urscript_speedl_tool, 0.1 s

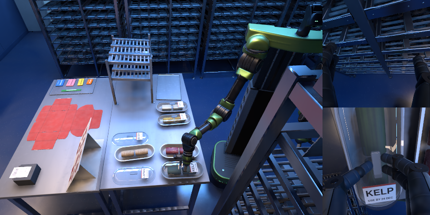R 147 1207 682, -13 99 8, -3 -8 100, 13, tips 0 -14 144, 12 16 146, -12 16 146. L 949 1085 689, 27 51 -82, -93 35 -9, 126, tips 0 75 145, 12 -74 147, -12 -74 147. Base. Camera 1289, 0 69 72, 100 0 0

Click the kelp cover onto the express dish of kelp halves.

speedl(in_tool([0.001, -0.003, -0.016, -0.01, -0.05, -0.01]), a=5) # right
rq_move(221) # right
set_thumb([0.000, -0.011, 0.002]) # right
set_index([0.000, 0.013, 0.002]) # right
set_middle([0.000, 0.013, 0.002]) # right
speedl(in_tool([0.000, 0.000, 0.000, 0.00, 0.00, 0.00]), a=5) # left
rq_move(0) # left
set_thumb([0.000, 0.000, 0.000]) # left
set_index([0.000, 0.000, 0.000]) # left
set_middle([0.000, 0.000, 0.000]) # left
set_base([0.000, 0.000, 0.00])
